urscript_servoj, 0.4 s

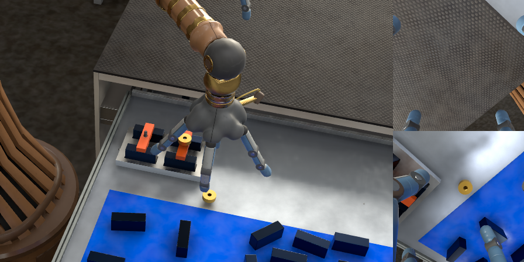R joints -32 83 94 72 96 84 -138, 825 -271 114, 0 0 -100, 14 -99 0, 116, tips 0 -68 186, 126 0 173, 0 67 186, -126 0 173. L joints 33 113 -104 102 -69 73 -26, 671 94 276, 0 0 -100, 0 -100 0, 195, tips 0 110 179, 110 0 179, 0 -110 179, -110 0 179. Torso joints 426. Camera 1051 -1281 1147, -19 71 -68, 94 33 8
servoj([-0.5630, 1.4498, 1.6381, 1.2556, 1.6711, 1.4655, -2.4165]) # right
rq_move(104) # right
set_thumb([0.000, -0.068, 0.186]) # right
set_index([0.126, 0.000, 0.173]) # right
set_middle([0.000, 0.067, 0.186]) # right
set_ring([-0.126, 0.000, 0.173]) # right
servoj([0.5729, 1.9767, -1.8092, 1.7857, -1.2111, 1.2696, -0.4618]) # left
rq_move(0) # left
set_thumb([0.000, 0.110, 0.179]) # left
set_index([0.110, 0.000, 0.179]) # left
set_middle([0.000, -0.110, 0.179]) # left
set_ring([-0.110, 0.000, 0.179]) # left
set_torso([0.426])

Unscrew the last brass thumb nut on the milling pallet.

rq_move(0) # right
set_thumb([0.000, -0.110, 0.179]) # right
set_index([0.110, 0.000, 0.179]) # right
set_middle([0.000, 0.110, 0.179]) # right
set_ring([-0.109, 0.000, 0.179]) # right
